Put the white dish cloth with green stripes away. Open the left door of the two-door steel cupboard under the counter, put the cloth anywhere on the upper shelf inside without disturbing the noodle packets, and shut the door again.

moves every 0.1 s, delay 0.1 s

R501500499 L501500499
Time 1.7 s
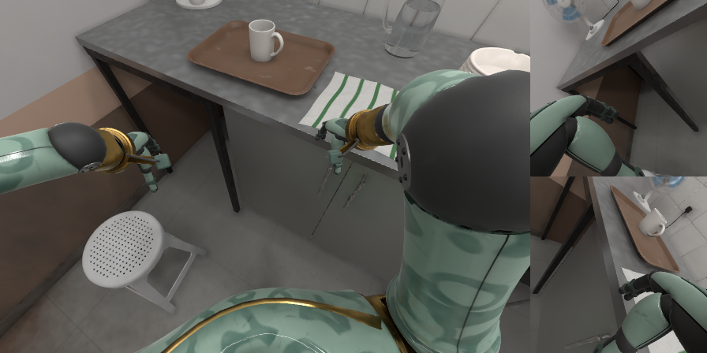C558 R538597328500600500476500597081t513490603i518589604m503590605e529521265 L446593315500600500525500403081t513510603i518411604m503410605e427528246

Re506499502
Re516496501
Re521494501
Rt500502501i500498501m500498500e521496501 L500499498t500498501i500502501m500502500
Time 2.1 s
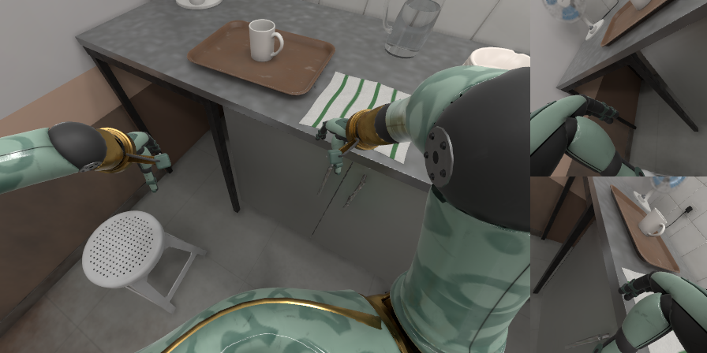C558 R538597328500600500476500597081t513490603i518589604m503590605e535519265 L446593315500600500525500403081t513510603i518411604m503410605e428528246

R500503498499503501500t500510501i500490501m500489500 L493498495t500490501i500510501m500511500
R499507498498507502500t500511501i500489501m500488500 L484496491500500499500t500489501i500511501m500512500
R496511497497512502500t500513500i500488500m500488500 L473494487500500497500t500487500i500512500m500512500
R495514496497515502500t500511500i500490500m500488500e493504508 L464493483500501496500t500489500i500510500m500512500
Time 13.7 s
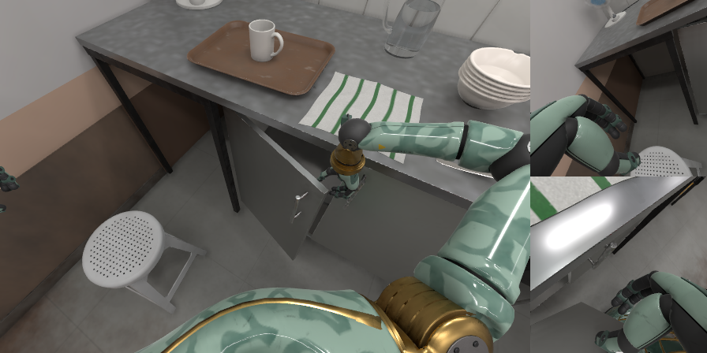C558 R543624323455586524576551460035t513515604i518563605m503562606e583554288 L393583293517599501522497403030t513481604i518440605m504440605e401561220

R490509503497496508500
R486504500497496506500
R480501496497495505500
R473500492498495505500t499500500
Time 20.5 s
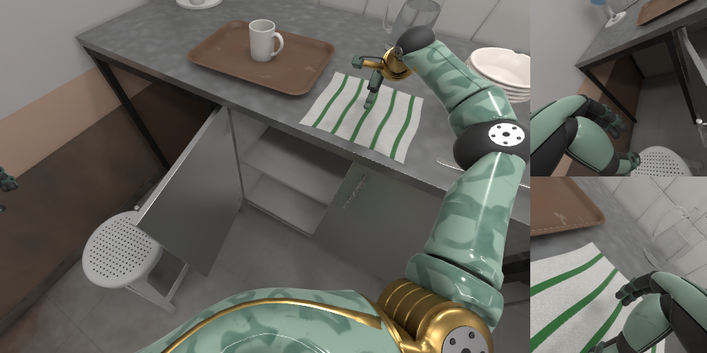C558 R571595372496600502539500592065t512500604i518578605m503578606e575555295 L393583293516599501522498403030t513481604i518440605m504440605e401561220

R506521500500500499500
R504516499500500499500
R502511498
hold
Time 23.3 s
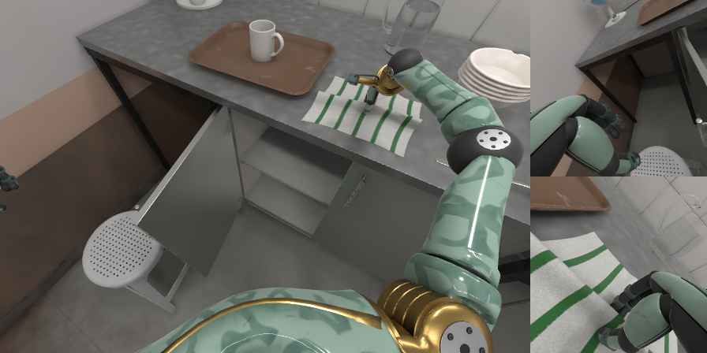C558 R572602373498600502539499592020t512520604i518550605m504555605e576558296 L394583293517599501522498403030t513481604i518440605m504440605e401561221

Rt500504500i500495500m500496500
Rt500504500i500495500m500496500
Rt500504500i500495499m500496500
Rt500505500i500495499m500496500
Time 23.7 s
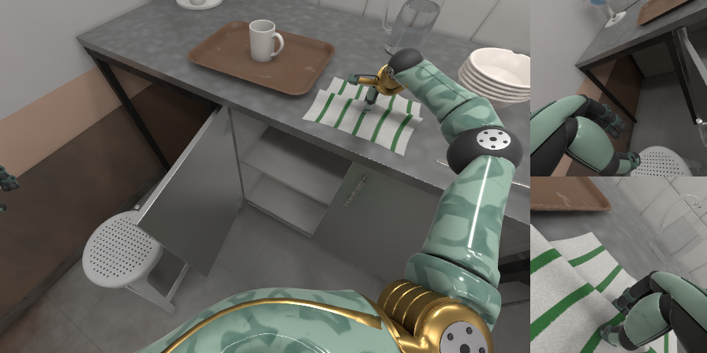C558 R572602373498600502539499592011t512524604i518544606m504550605e575558296 L394583293517599501522498403030t513481604i518440605m504440605e401561221

Ri500495499m500496500
Rt500505500m500496500
Rt500505500m500496500
Rt500505500m500496500
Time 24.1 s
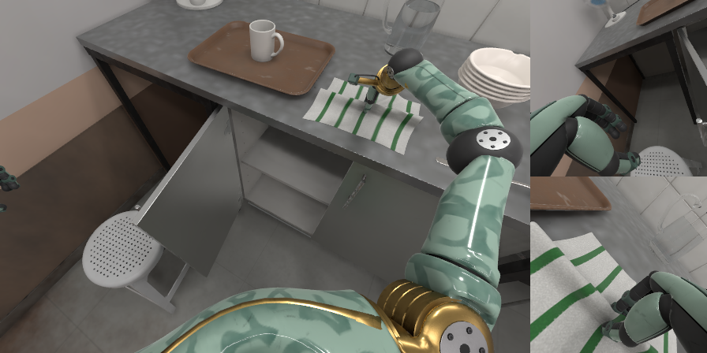C558 R573602373498600502539499592003t512527605i518540605m504545605e576558296 L394583294517599501522498403030t513481604i518440605m504440605e401561221

Rt500501500m500496500
Rm500495500
Rm500495500
Rt501511497i499495498m500498499
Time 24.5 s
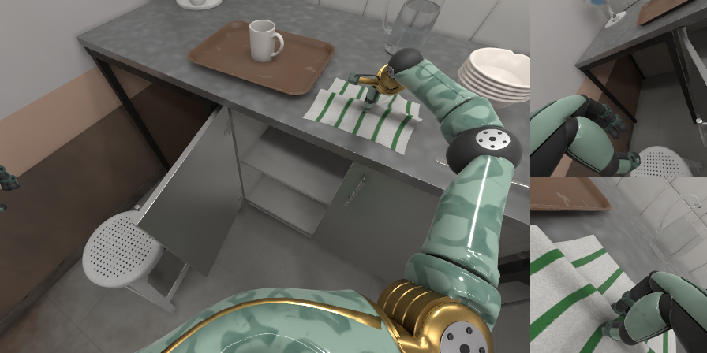C558 R573602373498600502539499592001t512527605i518540605m503541605e575558296 L394583294517599501522498403030t513481604i518440605m504440605e401561221

Rt502525491i498486493m501495496
Rt505536482i497479487m501491493
R501502499t505537480i497477486m501489493
hold
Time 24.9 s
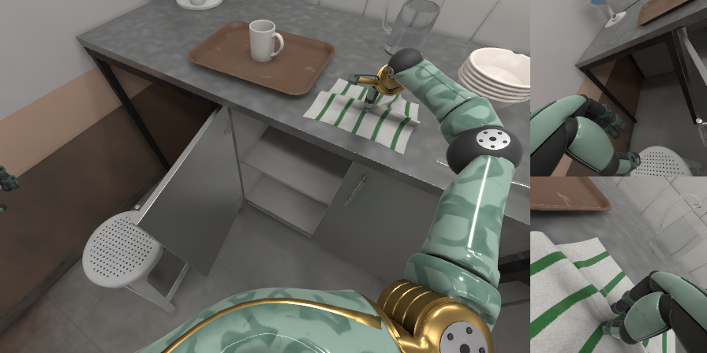C558 R572602373498600502539500592000t513529605i518540605m503541605e575558296 L394583294517599501522498403030t513481604i518440605m504440605e401561221

R501503499
hold
hold
Rt505536480i496476485
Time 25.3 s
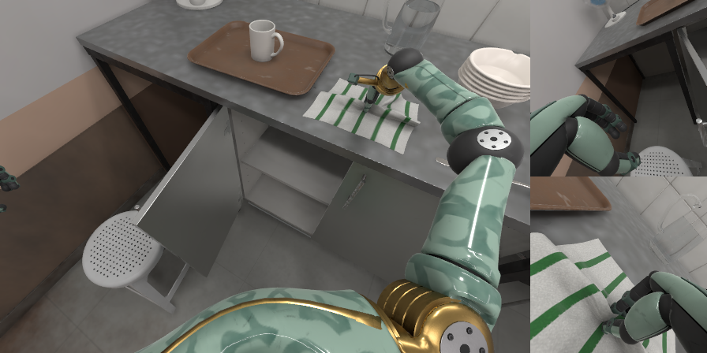C558 R572602373498600502539499592000t512529605i518540605m503541605e575558296 L394583293517599501522498403030t513481604i518440605m504440605e401561221

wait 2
R498492495501500500500
R493481490503501499500
R488472486504501499500
R483468482503501499500
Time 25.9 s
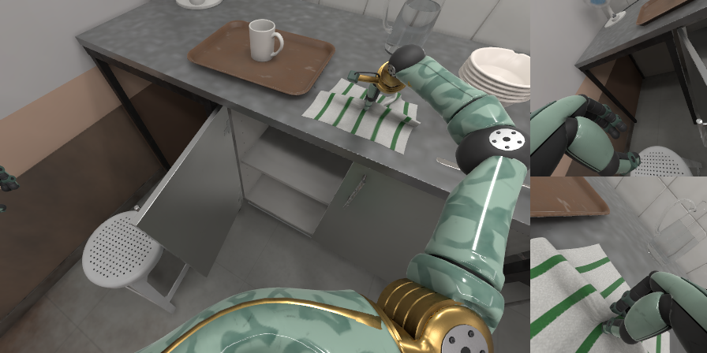C558 R570597370499600504540497592000t512529605i518540605m503541605e578554291 L393583293516599501522497403030t513481604i518440605m504440605e401561220

R477468475503501499500
R472470469503500499500
R470474465502500499500
R469478463501500499500
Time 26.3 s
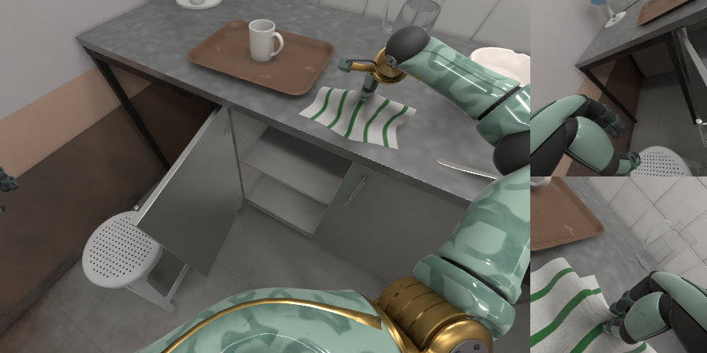C558 R559583360500600510540491591000t512529605i518540605m503541605e581547286 L393583293516599501522498403030t513481604i518440605m504440605e401561220

R469484461501500500500
R468492459501500500500
R467500458501500499500
R466507459502500499500
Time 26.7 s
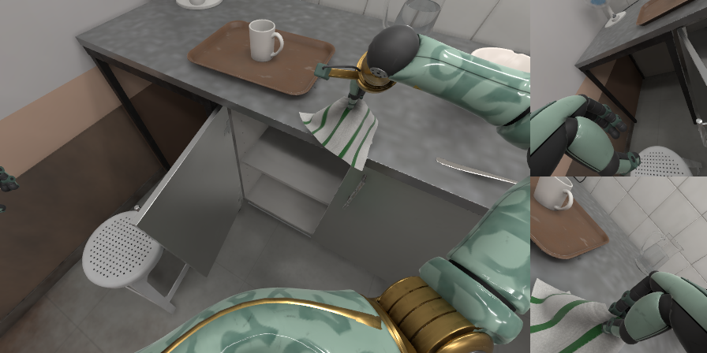C558 R545577343502599513540488591000t512530605i518540605m503541605e580541282 L393583293516599501522497403030t513481604i518440605m504440605e401561220

R468514462503500499500
R471519467503500499500
R479520480503500499500e482497511
R488519492502500500500t505536480
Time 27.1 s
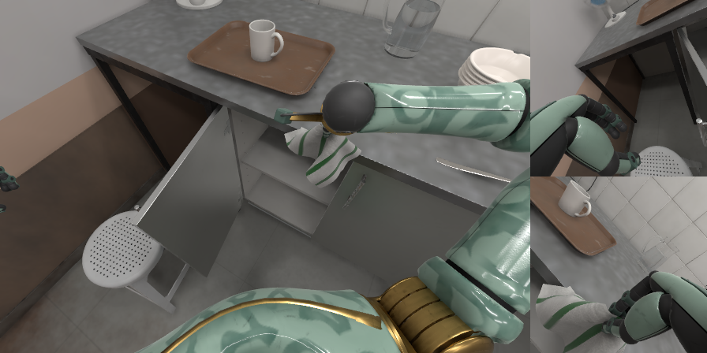C558 R532583328505598519540481590000t512530605i518540605m503541605e574537284 L394583293517599501522498403030t513481604i518440605m504440605e401561221

R495512498501500500500
hold
Rm502488493
hold
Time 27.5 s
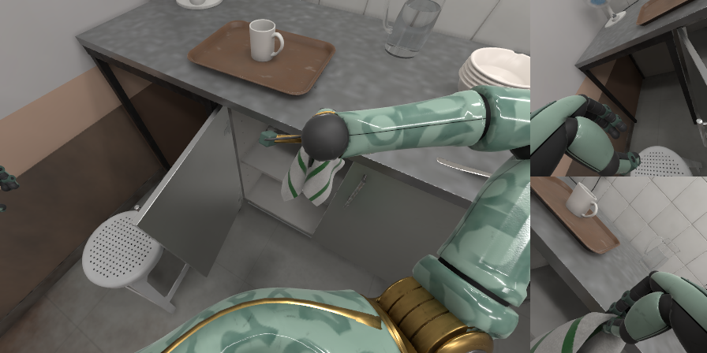C558 R530587327505598521540479589000t512530605i518540605m503541605e572537285 L394583293516599501522497403030t513481604i518440605m504440605e401561220

hold
hold
Rt505537480
hold
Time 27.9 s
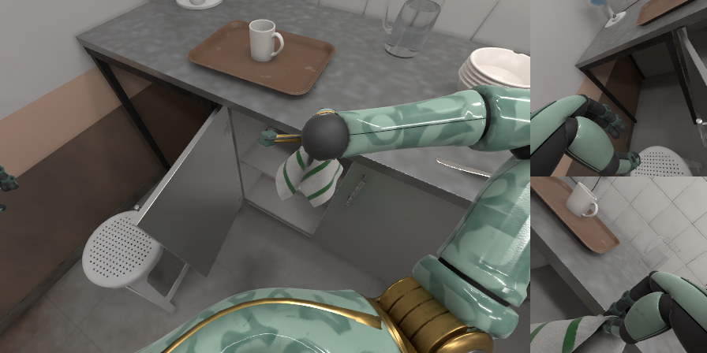C558 R530587327505598521540479589000t512530605i518540605m503541605e572537285 L394583293517599501522498403030t513481604i518440605m504440605e401561220

hold
R501501499
R501503499 L502503498
R502508499e498508501 L501508499e500506502
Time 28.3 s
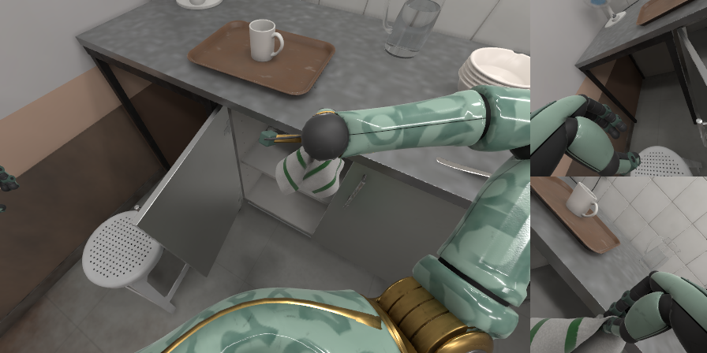C558 R529587327505598520540479589000t513530605i518540605m503541605e572537285 L394583293516599501522497403030t513481604i518440605m504440605e401561220

R502513499e499515501 L501513499e500512503
R501518499e499519501 L502517499e500516502
R501522499e498520502 L502521499e500519501
R501526499e497521503 L501525499e500522501
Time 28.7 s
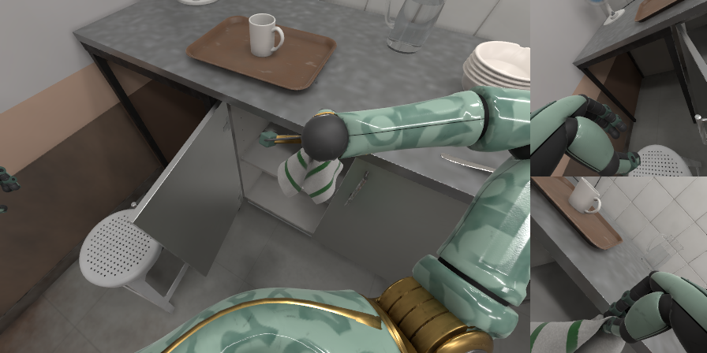C558 R530588327505598520540479589000t513530605i518540605m503541605e572538286 L394583293517599501522497403030t513481604i518440605m504440605e401561220

R501523499e498521502 L501523499e500520501
R501519499e499521501 L501519499e500518502
R502519499e499520501 L502518498e500518502
R502519499e499519501 L502518498e500518502
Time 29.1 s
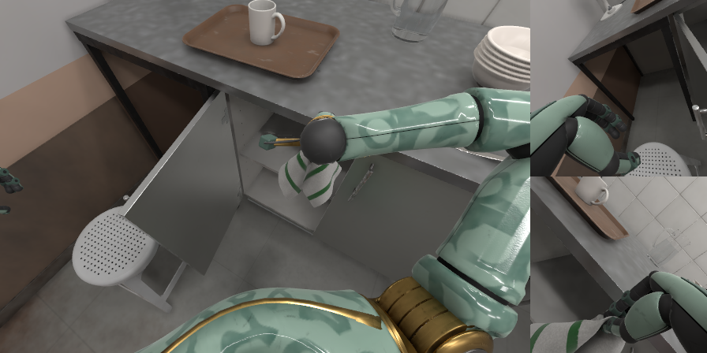C558 R530589327505598520540479589000t513530605i518540605m503541605e572539286 L394584293517599501522497403030t513481604i518440605m504440605e401563220

R501519500e498519501 L501519499e500518502
R501519500e498520501 L501519499e500517502
R501520499e498520501 L501519499e500518502
R501519499e499520501 L502519499e500518502
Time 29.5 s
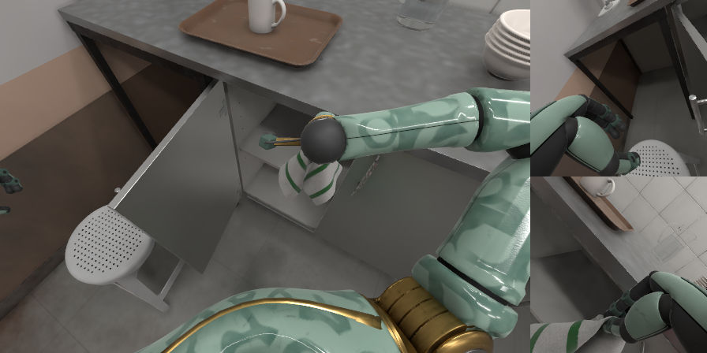C558 R530589328505598520540479589000t513530605i518540605m503541605e572539286 L394584293517599501522498403030t513481604i518440605m504440605e401563220

R501520499e498520501 L502520499e500518501
R501520499e499520501 L501519499e500518502
R501519499e499521501 L501519499e500519502
R501520499e499521501 L501520499e500519502
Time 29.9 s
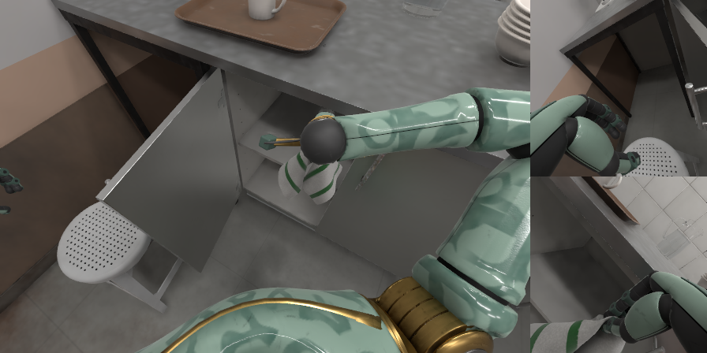C558 R529589328505598521540479589000t513530605i518540605m503541605e572539286 L394584293517599501522498403030t513481604i518440605m504440605e401563220

R501520499e499521501 L502520499e500519502
R501520499e499521501 L502520499e500519502
R501521499e499521501 L501520499e500519502
R501521499e499521501 L501520499e500519502
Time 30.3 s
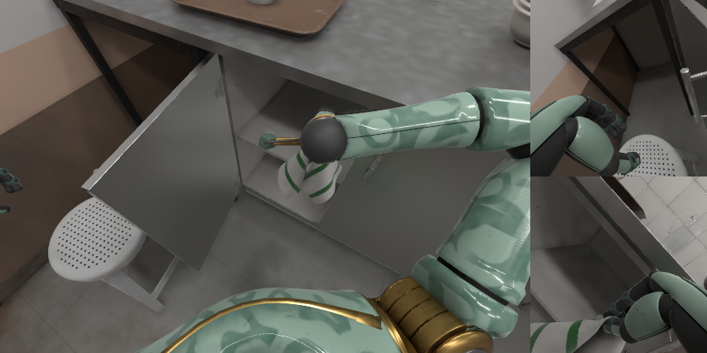C558 R529589328505598521540479589000t513530605i518540605m503541605e572539286 L394584293517599501522497403030t513481604i518440605m504440605e401563220

R501521500e499521501 L501520499e500519501
R501520500e499520501 L501519499e500519502
R501516499e499519500 L501516499e500517502
R501511499e500516499 L501511499e501513502
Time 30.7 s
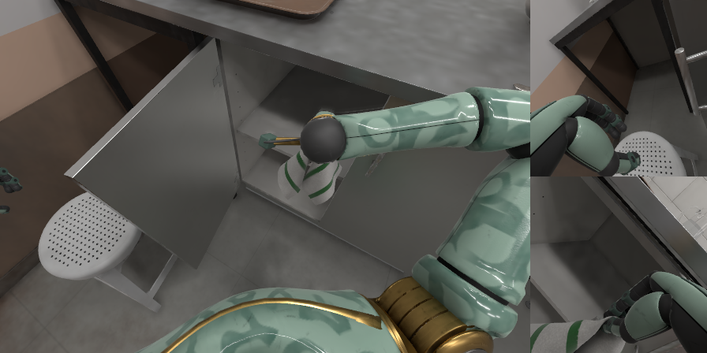C558 R529589328505598520540479589000t513530605i518540605m503541605e572539286 L393584293517599501522497403030t513481604i518440605m504440605e401562220

R502507499e499510500 L502506499
L502502499
hold
hold
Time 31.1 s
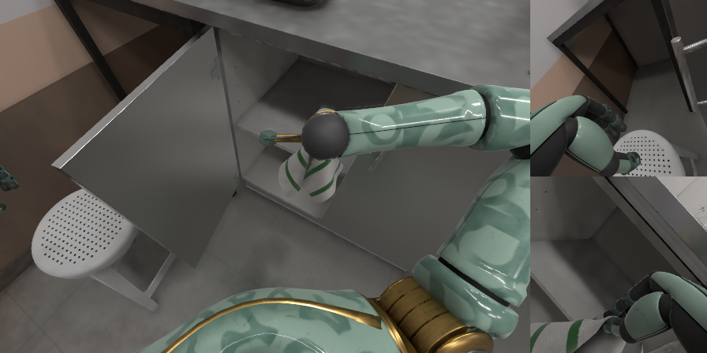C558 R530587328505598521540479589000t513530605i518540605m503541605e572537286 L394582293516599501522498403030t513481604i518440605m504440605e401561221

hold
hold
hold
R501500499
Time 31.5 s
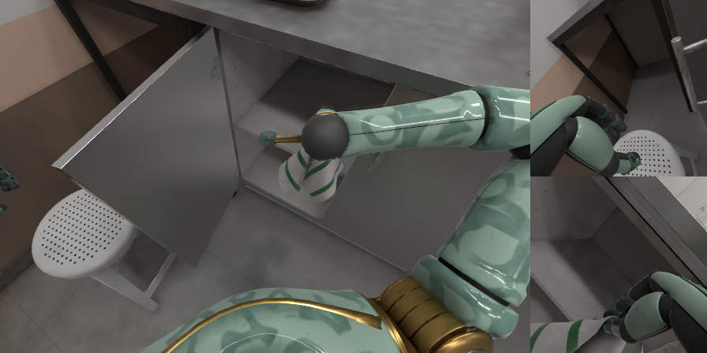C558 R530587328505598520540479589000t513530605i518540605m503541605e572537286 L394583293517599501522498403030t513481604i518440605m504440605e401561221

hold
hold
hold
hold
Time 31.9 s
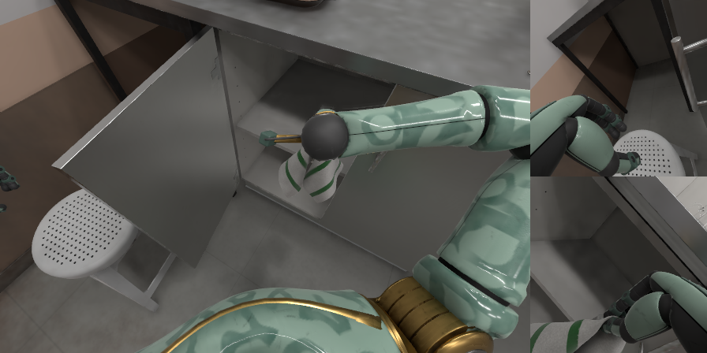C558 R530587328505598520540479589000t513530605i518540605m503541605e572537286 L394583293517599501522498403030t513481604i518440605m504440605e401561221

hold
hold
hold
hold
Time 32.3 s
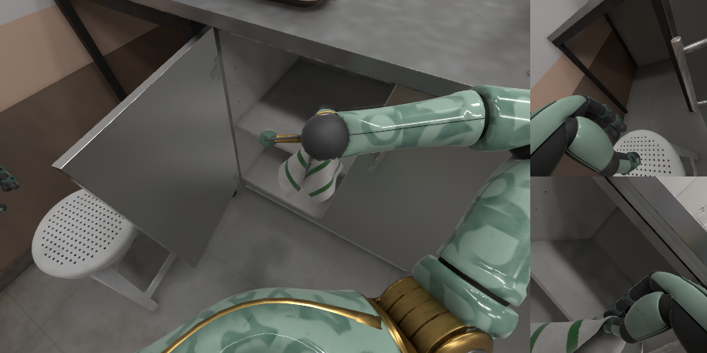C558 R530587328505598520540479589000t513530605i518540605m503541605e572537286 L394583293517599501522497403030t513481604i518440605m504440605e401561221

hold
hold
R502504511502500499500
R504508523504500498500
R505512535506499497500
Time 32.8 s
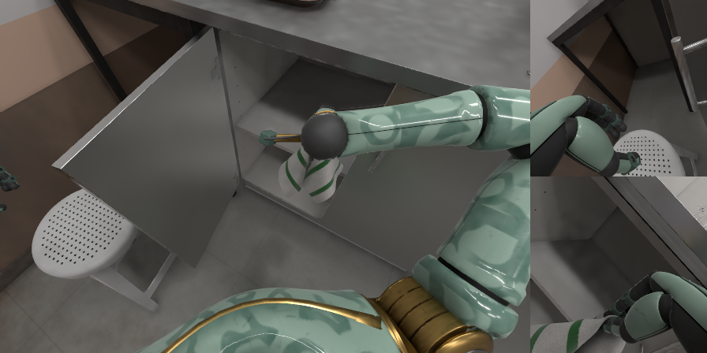C558 R530589331506597522540477589000t513530605i518540605m503541605e571539288 L394583293517599501522498403030t513481604i518440605m504440605e401561221

R507514543507499497500
R510515547508500497500
R514515547509500496500
R519514545509500496500
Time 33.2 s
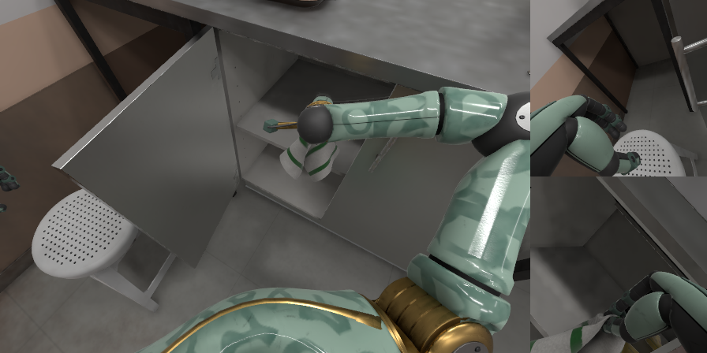C558 R533595350511594532538467586000t513530605i518540605m503541605e568544293 L394583293516599501522498403030t513481604i518440605m504440605e401561220

R524512544508500497500
R527512544508500497500
R527514543508500497500
R527516542508501497500
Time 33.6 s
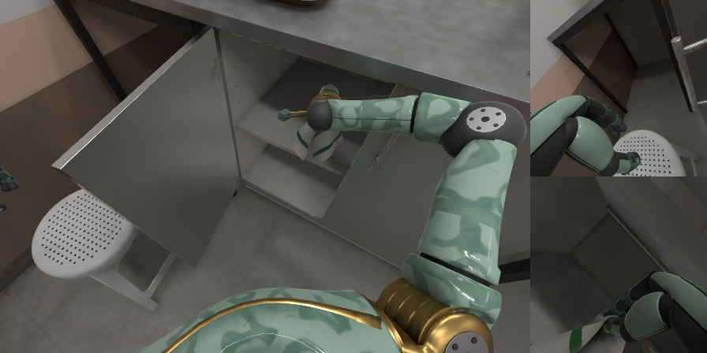C558 R544600371516589542536455582000t512530605i518540605m503541605e566552297 L394583293516599501522498403030t513481604i518440605m504440605e401561220

R527518540508501497500
R523522535507500497500
R519526528506499498500
R513531517505499498500
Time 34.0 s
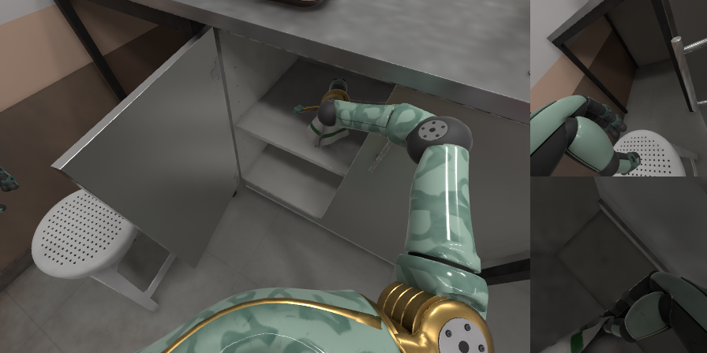C558 R553608386520585549535447577000t512530605i518540605m503541605e562561301 L394583293516599501522498403030t513481604i518440605m504440605e401561220

R507535508503499499500
R503537502502498500500
R501536497501497501500
R499530495
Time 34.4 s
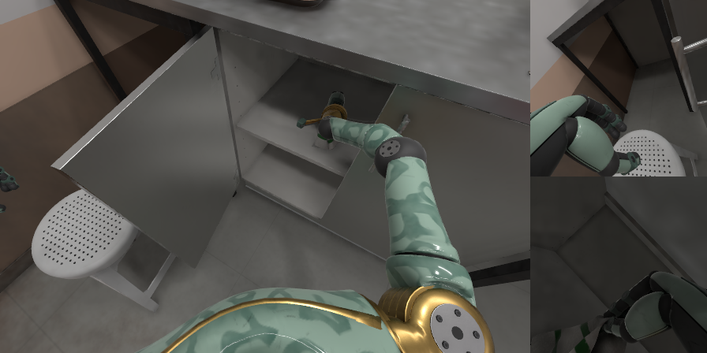C558 R557625391520582554532443575000t512530605i518540605m503541605e557576304 L394583293517599501522498403030t513481604i518440605m504440605e401561220

R499522495500499500500
R499512496
hold
hold
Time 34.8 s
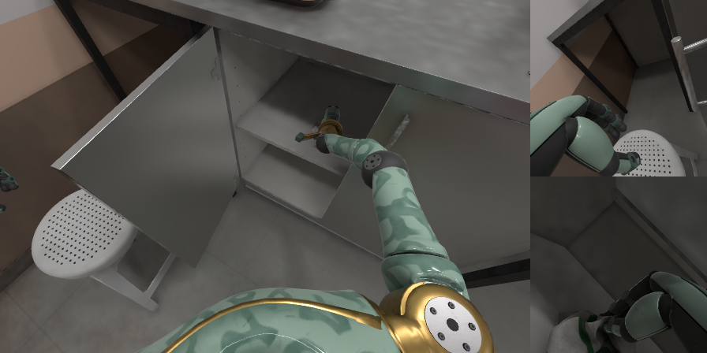C558 R556633390519582554531443576000t512531605i518540605m503541605e555581303 L394583293517599501522498403030t513481604i518440605m504440605e401561220

hold
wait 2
R501499497
hold
hold
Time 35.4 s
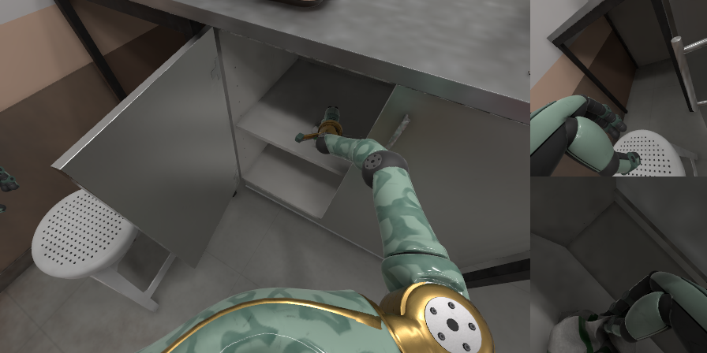C558 R556633390519582554531443576000t512531605i518540605m503541605e555580304 L394583293517599501522498403030t513481604i518440605m504440605e401561220

hold
Rt505532483i496480488m501491494
Rt503515493i499496497m501503498
Rt501493500i500517502m500515501
Rt501485500i500521501m498519501
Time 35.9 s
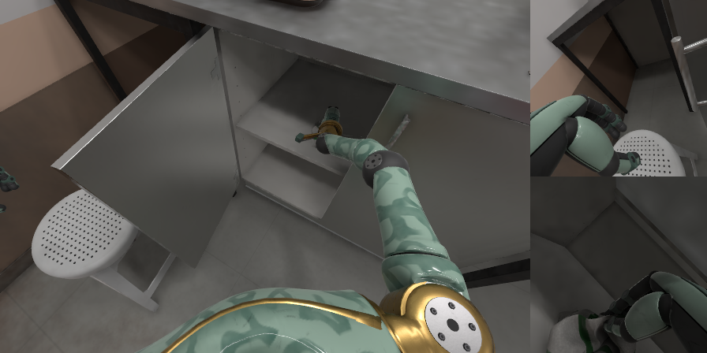C558 R556633390519582554531443576000t512533603i518543605m505546604e555580304 L394583293517599501522497403030t513481604i518440605m504440605e401561220

Rt501481501i499522500m499516500
Rt500487501i499512499m499510500
Rt500495500i500504499
hold
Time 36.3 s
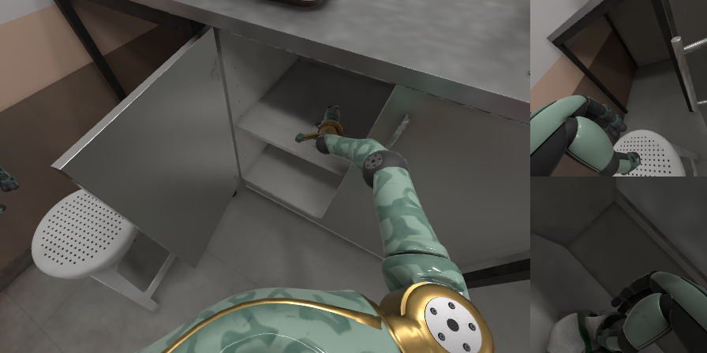C558 R556633390519582554531443576034t513516604i518563605m503563605e555580304 L394583293517599501522498403030t513481604i518440605m504440605e401561220

hold
hold
R500495495
R497488488501500500500e513487499
R495482481503499500500
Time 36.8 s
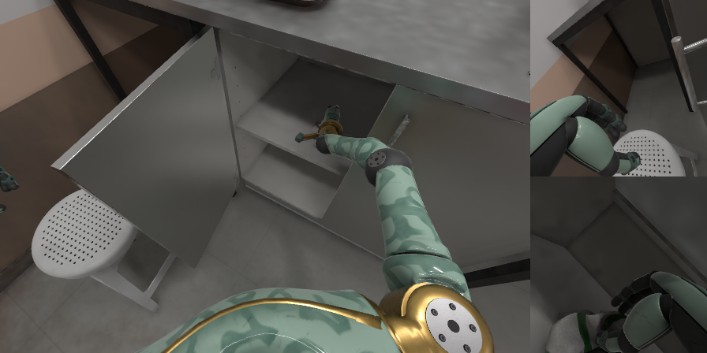C558 R556631389519582554531443576034t513516604i518563605m503563605e556579303 L394583293517599501522497403030t513481604i518440605m504440605e401561220

R495479477503499500500
R495480471503498500500
R494484463504497501500
R494490456504496502500 L504498502500502499500
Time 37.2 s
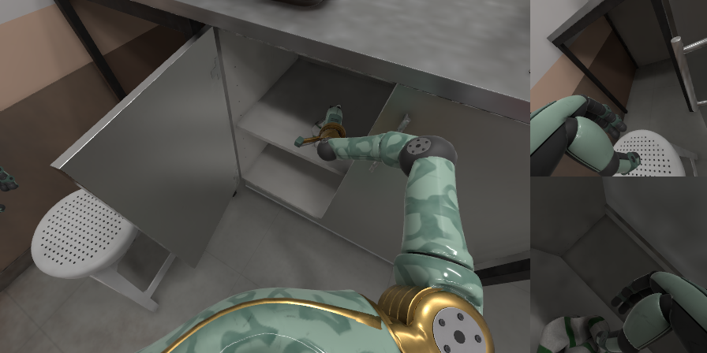C558 R553622378518579559529439574035t513516604i518563605m503563605e566569302 L394582293517599501522497403030t513481604i518440605m504440605e401561220

R495496452504495502500 L510495508501505498500
R496501450504495502500 L517493517502509498500
R498504449503495502500e520506489 L523491525503512497500
R501507449504494502500 L527489531503514495500
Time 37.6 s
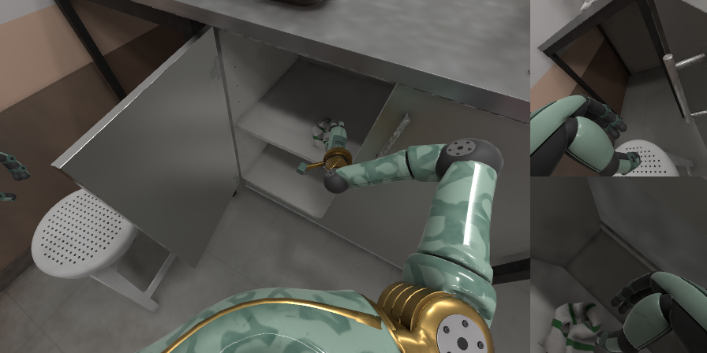C558 R550620357511575565526435571035t513516604i518563605m503563605e576565297 L399580299520598501512498401030t513481604i518440605m504439605e402557224

R506510449505493503500 L529488533503515495500
R509512450506493503500 L531489533503516495500
R512512450506493503500 L532490532504516495500
R513513451505493503500e517521483 L533491529504515494500
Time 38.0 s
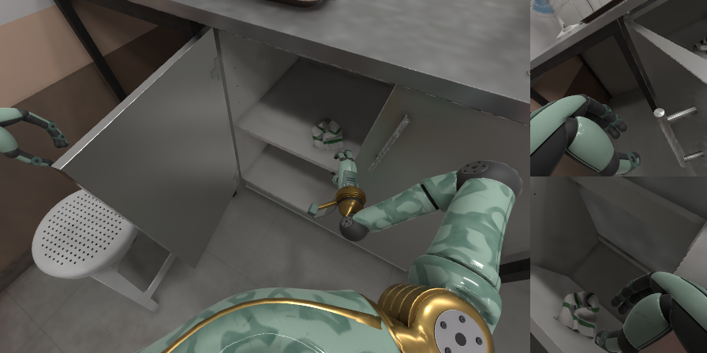C558 R552624335501570572521430568035t513516604i518563605m503563605e584571291 L411576313527596499488502401030t513481604i518440605m504439605e406550238

R512512453505493503500e520525476 L535493524503513494500
R511510461505494502500e518521476 L532495517502511496500
R508507471503496501500e512513482 L523497510502508497500
R505504482501497500500e506507488 L514499505502505498500
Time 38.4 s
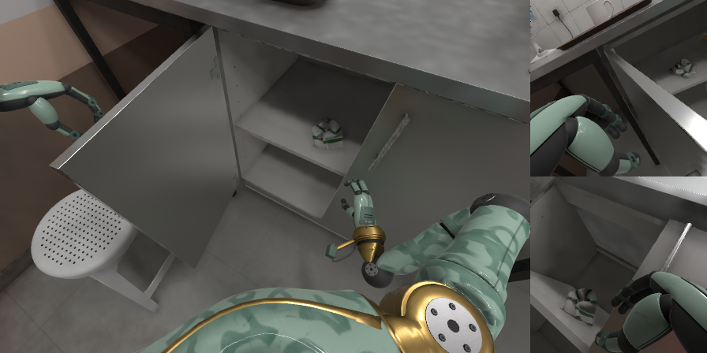C558 R556628317491564576519426564035t513516604i518563605m503563605e592579282 L425572323533594496470507405030t513481604i518440605m504439605e412548251

R502502492e502502496
R500501497e500501499
hold
hold
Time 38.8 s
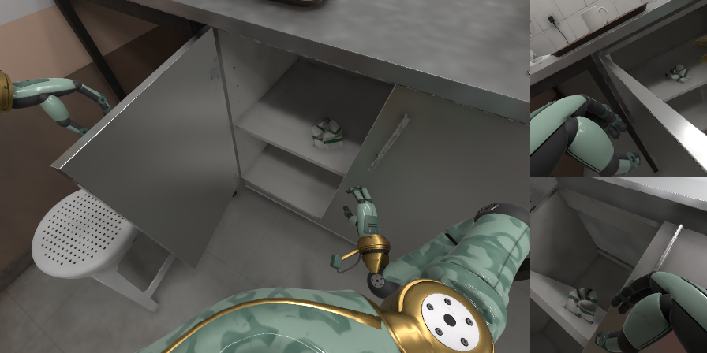C558 R556629314490564576517426564035t513516604i518563605m503563605e594581279 L428573324535594497467509406030t513481604i518440605m504439605e413549253

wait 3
R500501500 L499500498
hold
R500500500
hold
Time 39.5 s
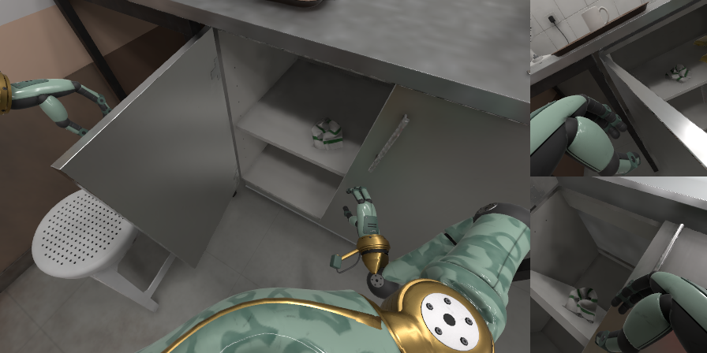C558 R556629314490564576517426565035t513516604i518563605m503563605e594581279 L427573324535594497468509406030t513481604i518440605m504439605e413549253

hold
L507500500500501499500
L513500501500502499500
L516500501501503499500
L517500501502503499500
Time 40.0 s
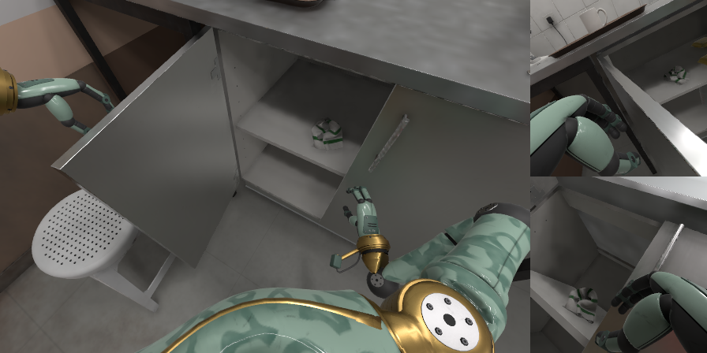C558 R556629314490564576517426565035t513516604i518563605m503563605e594581279 L430573325535594496466509406030t513481604i518440605m504439605e413548254

L519500501502502499500
L522500501502502499500
L525500502502502499500
L527500503502502500500
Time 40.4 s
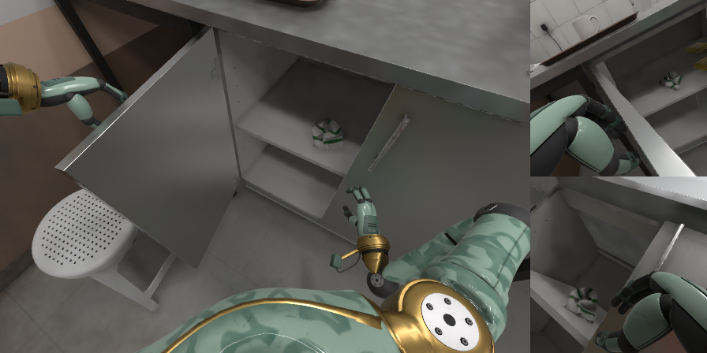C558 R557629314490564576517426565035t513516604i518563605m503563605e594581279 L439573326536593497463512408029t513481604i517441605m504439605e414548254

L527500503503501500500
L526501503503501500500i500499500e504500505
L525501503503501501500e505500506
L525500504503500501500
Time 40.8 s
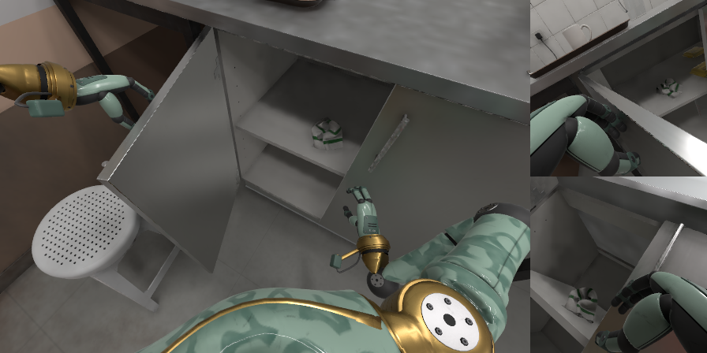C558 R556629314490564576517426565035t513516604i518563605m503563605e594581279 L451573328536593500461515409030t513481604i518440605m504439605e416546255

L525500504504500500500
L525501503504500500500
L524501503503499501500
L524500504503499501500
